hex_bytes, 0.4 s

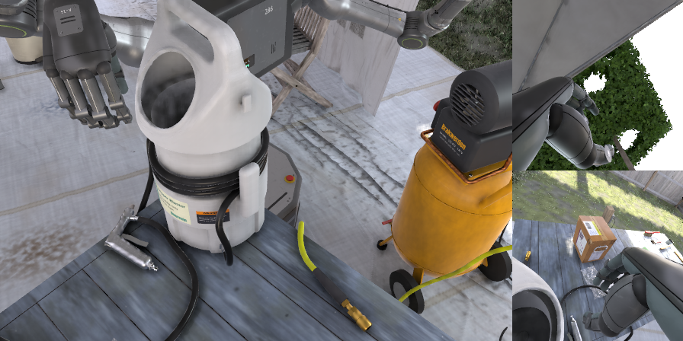R -211 421 555, 14 98 14, 18 11 -98, 50, tips 18 22 148, 25 90 149, 5 90 149, -15 91 145, -32 93 130. L 581 341 1046, 17 -37 -91, 43 86 -27, 39, tips 18 -16 148, 18 -95 149, 7 -52 88, -12 -48 79, -25 -46 71. Camera 1667, 0 72 69, 100 0 0

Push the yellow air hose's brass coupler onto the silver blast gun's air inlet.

76081077880087B97D900800800800800800800800800800800800800800800800A606C1BC98939829B8A8C800800800800800800800800800800800800800800800
